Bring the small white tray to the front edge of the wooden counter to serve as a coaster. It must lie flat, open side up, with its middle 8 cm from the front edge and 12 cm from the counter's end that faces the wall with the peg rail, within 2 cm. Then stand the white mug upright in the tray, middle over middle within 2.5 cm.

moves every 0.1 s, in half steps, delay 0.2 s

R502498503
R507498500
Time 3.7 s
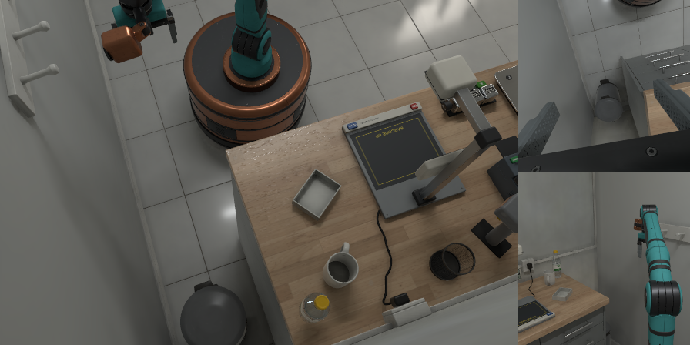C568 R433730428500600500595500532110

R516502495497504499500
R533510485497508499500
R553516475494512499500
R576524463494516499500
R591532453492522498500
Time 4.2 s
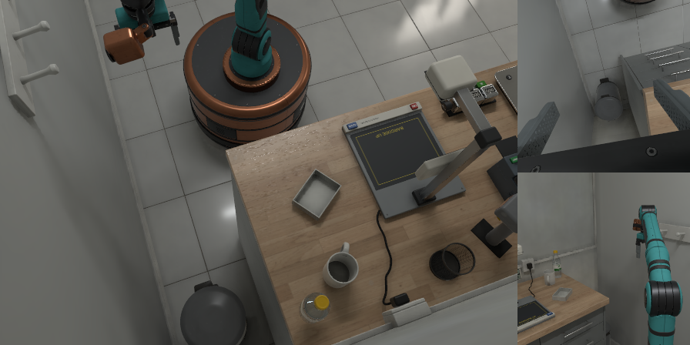C568 R437731426500600499596500529110

R601536447492524498500
R606538444490526499500
R608536443490526499500
R608538443489526497500
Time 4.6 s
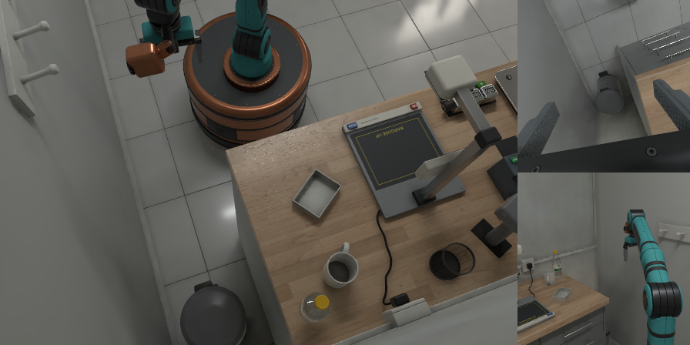C568 R454737416501600495599500516110

R606538444489524497500
R606538444490524499500
R606536444490524499500
R606538444490526499500
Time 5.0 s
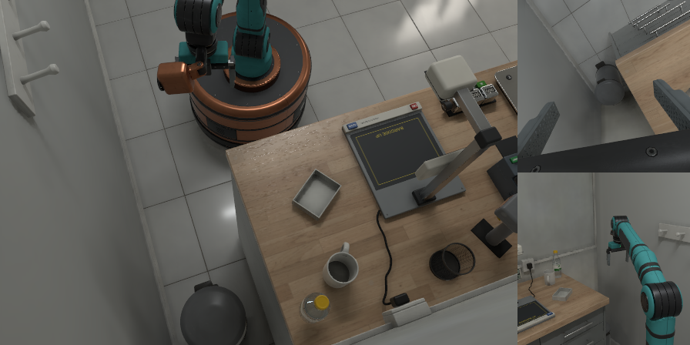C568 R473745405500599489600500499110

R606538444490526499500
R606538444489526502500
R605538442489524502500
R605538445489524502500
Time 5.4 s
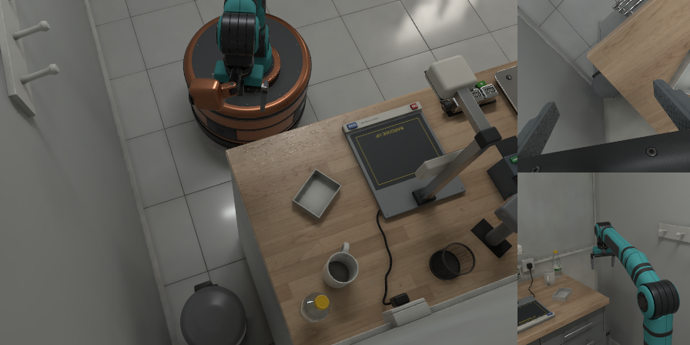C568 R493752394497599483598500483110

R604538443491524501500
R604536443491524501500
R604538443491524501500
R604538443489524502500
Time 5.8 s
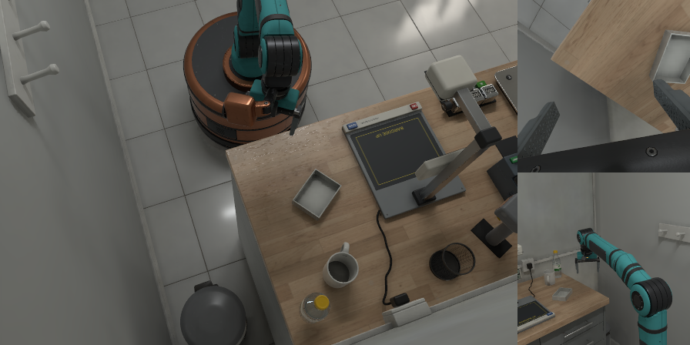C568 R512760383492597479594501467110

R602542444490524504500
R599546444492524502500
R589560443493522504500
R578572443493520504500
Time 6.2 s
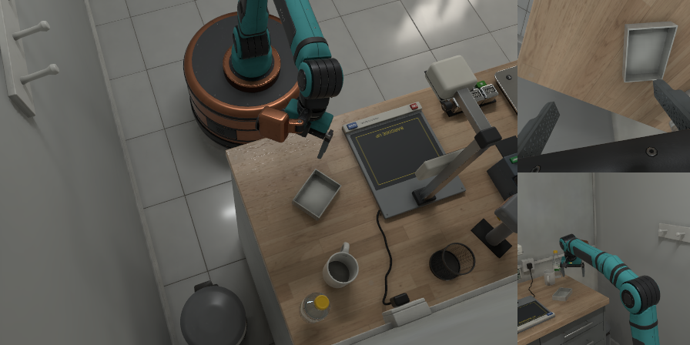C568 R531768372486596475588500452110

R552576451494516501500
R524578462497510499500
R503564475
R495546484
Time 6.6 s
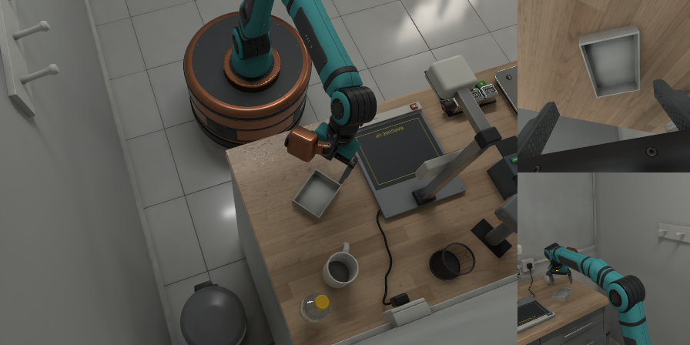C568 R544781362481594473581500442110

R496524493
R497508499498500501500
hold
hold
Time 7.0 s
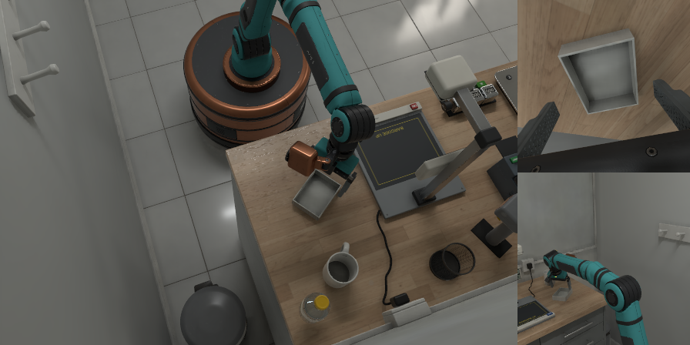C568 R544790359481594473581500441110

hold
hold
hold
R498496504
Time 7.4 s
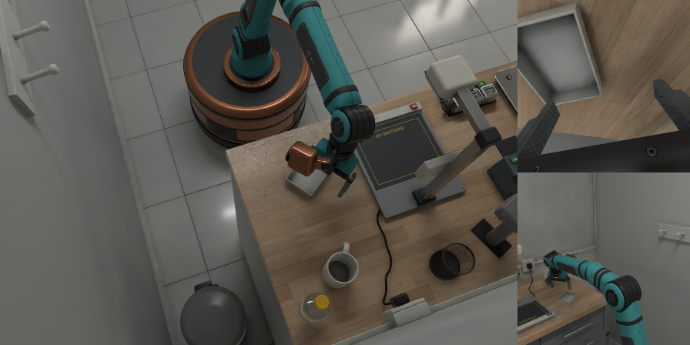C568 R544790359480594473581500441110

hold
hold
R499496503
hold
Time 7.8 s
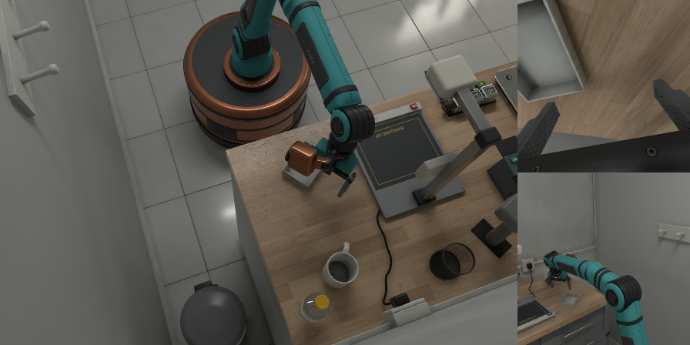C568 R544790359480594473581500441110

hold
R499498503
R495498510
R490500522
R482500544502500499500
R476502560
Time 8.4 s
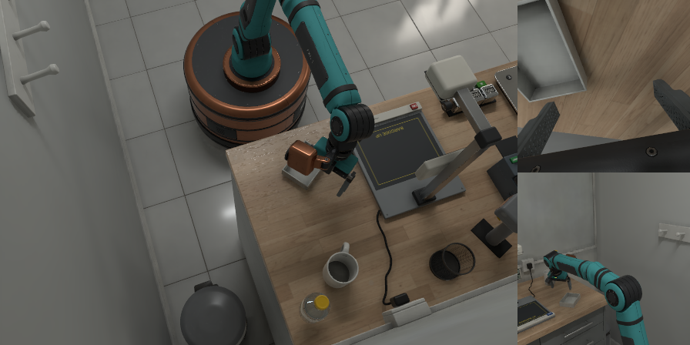C568 R543790361480594473581500441110

R470502573
R469506575502500499500
R474524565
R480544548502502499500
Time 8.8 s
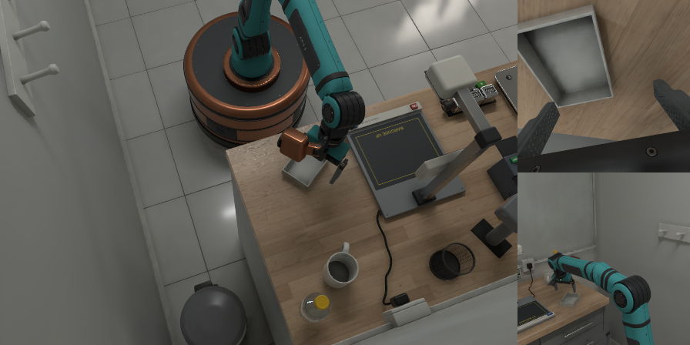C568 R538791373481595474581500441110

R490554525
R495550510502500499500
R499536503
R499524503
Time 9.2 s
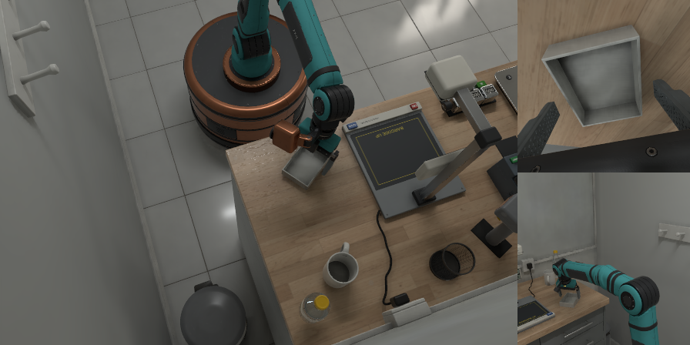C568 R536800379481595475580500440110

R499512503
hold
hold
R501496502500500500467
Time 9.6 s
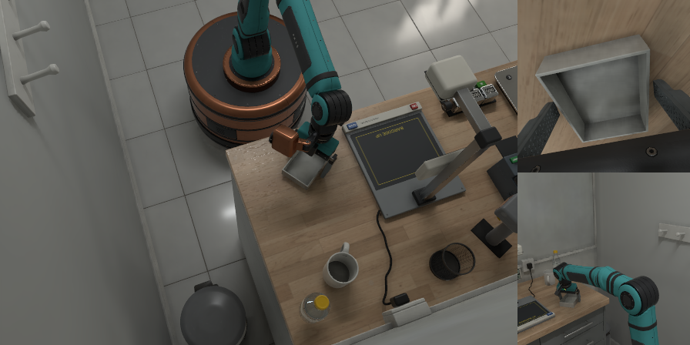C568 R536803379481595475580500441110

hold
hold
R498498501
R498496501
